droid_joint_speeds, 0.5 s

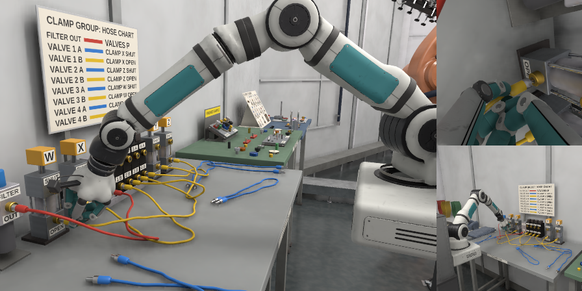R joints -26 47 80 -19 25 102, 753 295 56, 49 8 -87, 44 -88 16, 15, tips 0 -10 147, -20 6 93, 15 21 146, -8 6 147, 12 4 125. Torso joints 670. Base. Camera 160 806 393, 40 -89 -22, -91 -41 1

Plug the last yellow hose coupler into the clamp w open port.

[0.00, 0.01, -0.02, 0.01, 0.01, -0.01, 1.00, 0.000, 0.023, -0.017, 0.000, 0.000, 0.000, 0.000, 0.000, 0.000, 0.000, 0.000, 0.000, 0.000, 0.000, 0.000, 0.000, 0.000, 0.000, 0.000]
